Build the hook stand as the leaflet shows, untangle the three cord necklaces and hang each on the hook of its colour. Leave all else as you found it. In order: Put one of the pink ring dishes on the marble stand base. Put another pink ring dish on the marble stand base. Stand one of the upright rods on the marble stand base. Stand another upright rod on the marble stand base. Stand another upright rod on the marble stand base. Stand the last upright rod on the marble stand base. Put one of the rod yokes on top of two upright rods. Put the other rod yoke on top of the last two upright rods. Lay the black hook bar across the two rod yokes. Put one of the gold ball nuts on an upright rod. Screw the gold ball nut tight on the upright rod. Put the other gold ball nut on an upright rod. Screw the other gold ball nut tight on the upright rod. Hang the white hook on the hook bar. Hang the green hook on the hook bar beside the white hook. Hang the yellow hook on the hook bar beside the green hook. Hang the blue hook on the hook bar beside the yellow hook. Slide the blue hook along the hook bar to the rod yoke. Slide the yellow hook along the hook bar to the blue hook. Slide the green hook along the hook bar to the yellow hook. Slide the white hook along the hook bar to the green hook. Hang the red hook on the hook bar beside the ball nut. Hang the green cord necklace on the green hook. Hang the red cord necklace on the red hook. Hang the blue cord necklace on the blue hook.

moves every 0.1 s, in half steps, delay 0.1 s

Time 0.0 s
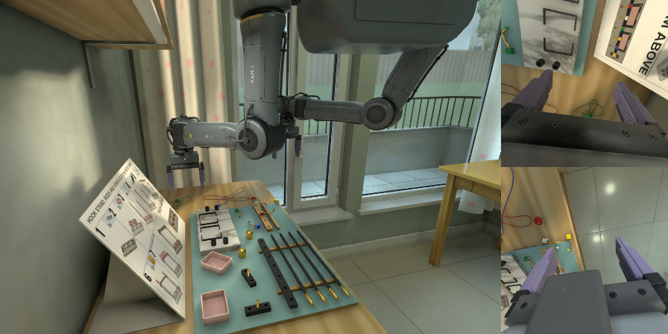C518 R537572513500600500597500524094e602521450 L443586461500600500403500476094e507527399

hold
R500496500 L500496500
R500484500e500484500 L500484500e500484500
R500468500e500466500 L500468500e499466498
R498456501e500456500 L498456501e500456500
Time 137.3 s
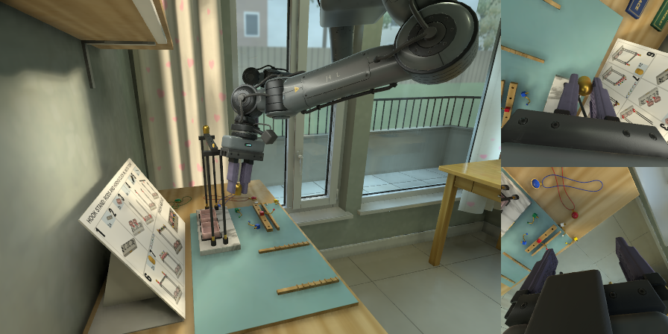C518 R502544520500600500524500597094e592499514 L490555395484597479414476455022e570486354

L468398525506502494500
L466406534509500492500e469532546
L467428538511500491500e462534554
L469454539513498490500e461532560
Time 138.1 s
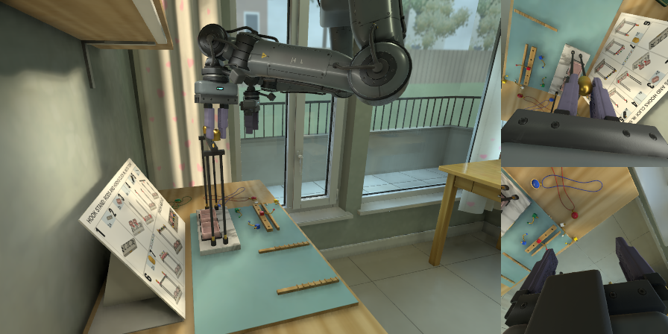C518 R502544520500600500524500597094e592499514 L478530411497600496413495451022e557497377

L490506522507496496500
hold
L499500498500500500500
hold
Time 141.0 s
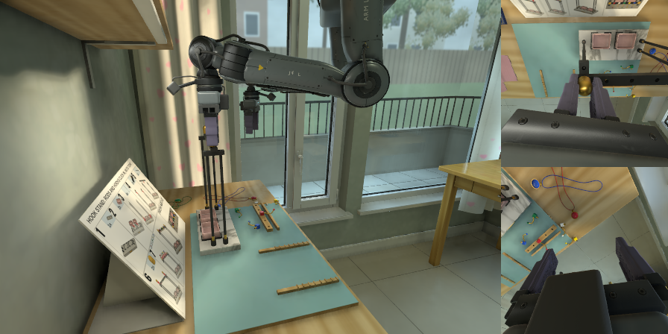C518 R502544520500600500524500597094e592499514 L476535415500600500508500600022e563499401

L502500499500462500500
L500498500500418500500
L499498498500400500500
L500500500500396500500e493500460
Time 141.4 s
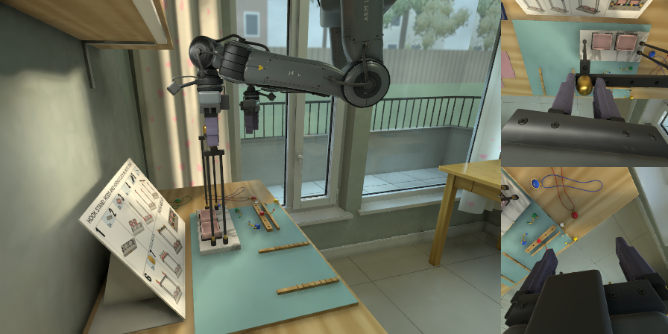C518 R502544520500600500524500597094e592499514 L476535414500600500463500593031e563499397

L500500500500396500500
L500500500500396500500
L501500502500396500500
L500498500500396500500
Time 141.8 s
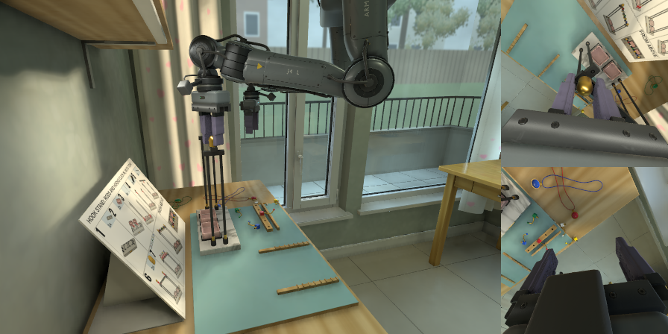C518 R502544520500600500524500597094e592499514 L476535415500600500412500547031e561499389

L499498498500396500500
L500500500500396500500
L500500500500396500500
L500500500500402500482
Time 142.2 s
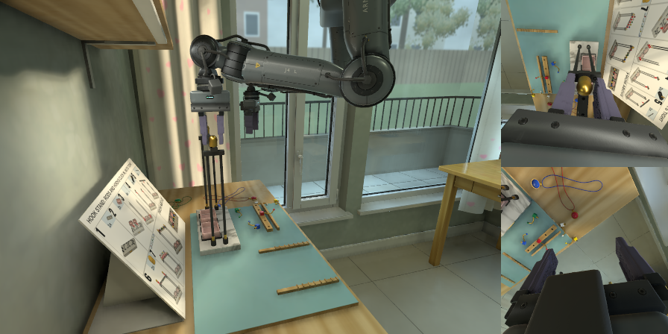C518 R502544520500600500524500597094e592499514 L476535414499600500404499471031e558498383

L498500501502438499500
L498500501502484499500
L500500500500538500500e503502505
L500500500498582501500
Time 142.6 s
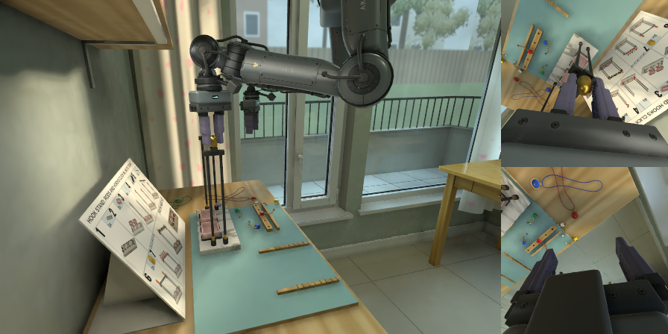C518 R502545520500600500524500597094e592499514 L476535415500600500415500448022e557498382

L500500500500602500500
L500500500500606500500
L502500499500604500500
L502500499500604500500
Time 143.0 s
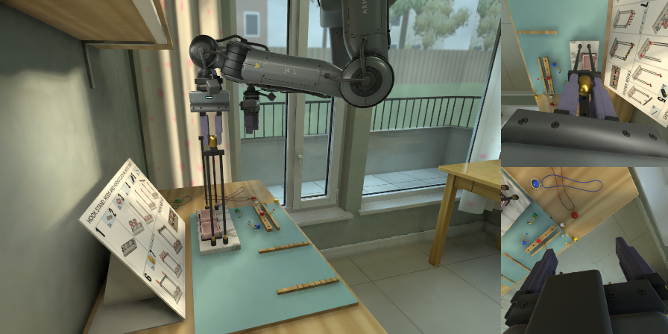C518 R502544520500600500524500597094e592499514 L476535415500600500401500514022e560499389

L500500500500604500500
L500500500498604501500e506500522
L500500500498604501500
L500500500500604500500
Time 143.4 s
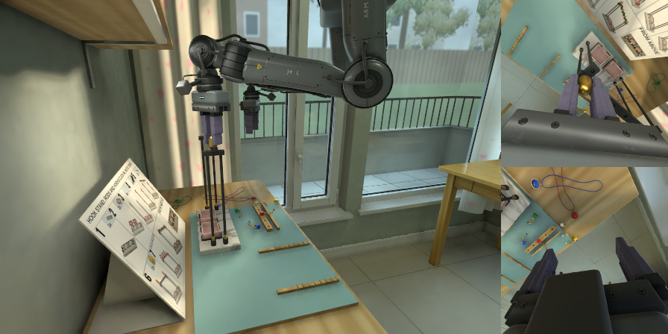C518 R502544520500600500524500597094e592499514 L476535415500600500449500586022e562499395

L500500500500604500500
L499500498500598500510
L499500498500562500509
L500500500500516500500
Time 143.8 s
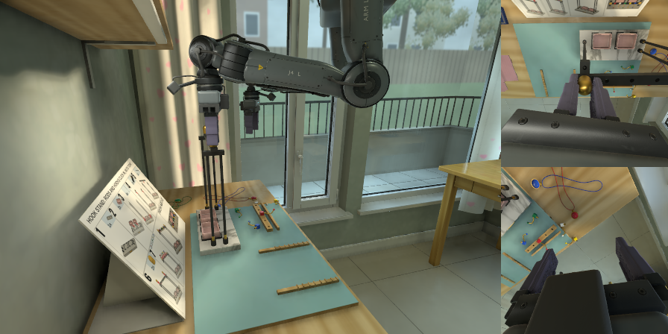C518 R502544520500600500524500597094e592499514 L476535415500600500512500599022e563499402

L500500500500462500500e500500479
L500500500500418500500
L500500500500398500500
L500500500500394500500
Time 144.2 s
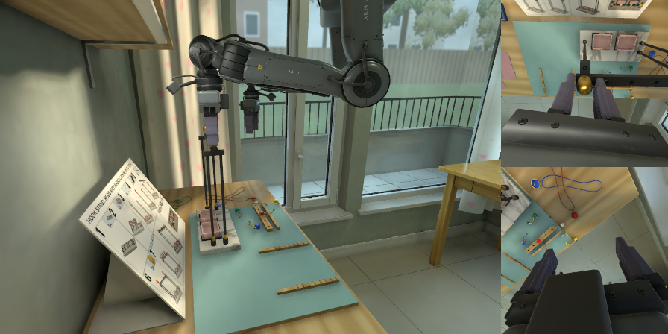C518 R502544520500600500524500597094e592499514 L476535414500600500472500596031e562499396

L500500500500396500500
L500500500500396500500
L500498500500396500500
L500498500500396500500
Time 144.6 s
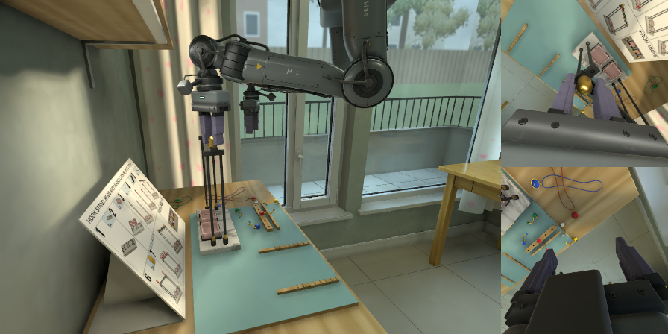C518 R502544520500600500524500597094e592499514 L476535414500600500412500547031e561499390

L500500500500396500500
L500500500500396500500e484498465
L500500500500396500500
L500500500500402500482
